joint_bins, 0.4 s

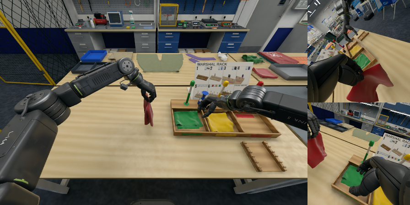R joints 101 75 -110 121 -105 43 -119, 483 -232 224, -8 42 -90, 100 -1 -9, 44, tips 12 11 105, 18 67 105, 3 68 105, -11 68 102, -23 69 92. L joints 81 27 -77 77 106 -70 -47, 552 26 234, 0 0 -100, 5 100 0, 0, tips 13 -36 103, 18 -48 105, 4 -48 105, -10 -44 103, -24 -45 92. Torso joints 764. Base. Head 0 45. Camera 135 -1 636, 71 0 -71, 0 -100 0

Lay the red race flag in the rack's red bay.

128 128 128 128 128 128 128 139 128 128 128 128 128 128 128 128 128 128 128 128 128 128 128 128 128 128 129 128 128 128 0 128 128 128 128 128 128 128 128 128 128 128 128 128 128 128 128 128 30 128 128 128
